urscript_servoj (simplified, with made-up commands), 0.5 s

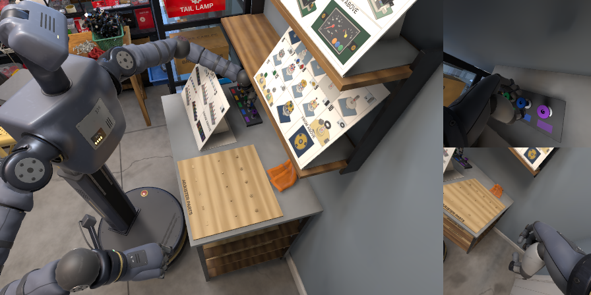R joints 36 77 -19 122 92 -74 -2, 441 -300 352, 0 0 -100, 76 65 0, 11, tips 17 28 107, 17 66 108, 6 43 74, -10 40 66, -21 39 60. L joints 36 68 -52 74 46 -71 93, 482 607 78, -1 -14 -99, -15 -98 14, 30, tips 15 -25 124, 24 -69 125, 7 -69 126, -10 -40 66, -21 -39 60. Torso joints 790. Base. Camera 661 -401 1082, -19 55 -81, 95 31 -1
right: servoj([0.6362, 1.3443, -0.3326, 2.1340, 1.6065, -1.2878, -0.0295])
right: rq_move(225)
right: set_thumb([0.017, 0.028, 0.107])
right: set_index([0.017, 0.066, 0.108])
right: set_middle([0.006, 0.043, 0.074])
right: set_ring([-0.010, 0.040, 0.066])
right: set_little([-0.021, 0.039, 0.060])
left: servoj([0.6258, 1.1889, -0.9091, 1.2994, 0.7967, -1.2387, 1.6294])
left: rq_move(176)
left: set_thumb([0.015, -0.025, 0.124])
left: set_index([0.024, -0.069, 0.125])
left: set_middle([0.007, -0.069, 0.126])
left: set_ring([-0.010, -0.040, 0.066])
left: set_little([-0.021, -0.039, 0.060])
set_torso([0.790])
set_base([0.000, 0.000, 0.0000])

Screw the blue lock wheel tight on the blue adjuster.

right: servoj([0.6328, 1.3494, -0.3300, 2.1379, 1.6095, -1.2840, -0.0283])
right: rq_move(224)
right: set_middle([0.006, 0.043, 0.073])
right: set_little([-0.021, 0.039, 0.059])
left: servoj([0.7466, 0.9541, -0.8178, 0.9793, 0.7559, -1.6319, 2.1577])
left: set_thumb([0.015, -0.025, 0.125])
left: set_index([0.024, -0.070, 0.125])
set_base([0.000, 0.000, -0.0002])
